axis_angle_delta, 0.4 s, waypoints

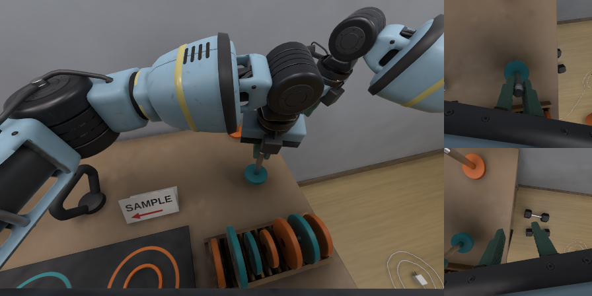R 594 -221 934, 13 9 -99, 56 -83 0, 46. L 470 -94 921, 17 -1 -99, -12 -99 -1, 15. Base. Head 0 50. Camera 210 0 1250, 64 0 -77, 0 -100 0

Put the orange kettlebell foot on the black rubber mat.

right position: 4.2 9.6 -0.3; rotation: 0.10 -0.99 -0.13 0.3
left position: 0.5 1.5 9.6; rotation: -0.95 -0.29 -0.06 0.6; gripper: 0.0
base: 0.0 0.0 0.0
